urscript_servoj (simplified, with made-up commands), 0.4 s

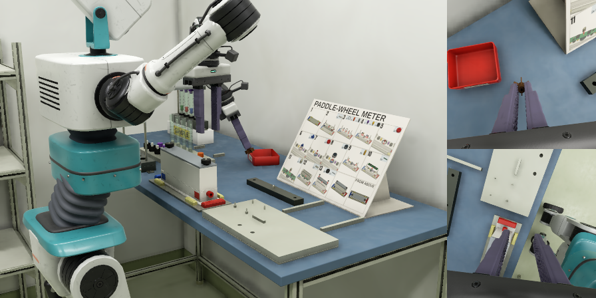R joints 143 44 -115 127 -51 81 153, 304 -162 252, 0 0 -100, -99 -16 0, 44. L joints 79 30 -78 76 72 -70 18, 651 137 97, 38 -20 -90, -45 -89 1, 12. Torso joints 385. Base. Camera -457 -1385 550, 54 81 -24, 83 -55 -1
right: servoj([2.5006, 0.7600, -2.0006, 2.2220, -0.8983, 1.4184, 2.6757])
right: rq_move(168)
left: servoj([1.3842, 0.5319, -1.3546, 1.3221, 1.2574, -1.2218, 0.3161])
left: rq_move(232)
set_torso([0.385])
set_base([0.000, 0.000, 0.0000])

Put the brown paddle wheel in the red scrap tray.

right: servoj([2.5019, 0.7603, -1.9995, 2.2197, -0.8958, 1.4214, 2.6739])
left: servoj([1.3702, 0.4778, -1.3792, 1.1258, 1.0540, -1.0219, 0.5424])
left: rq_move(239)
set_torso([0.383])
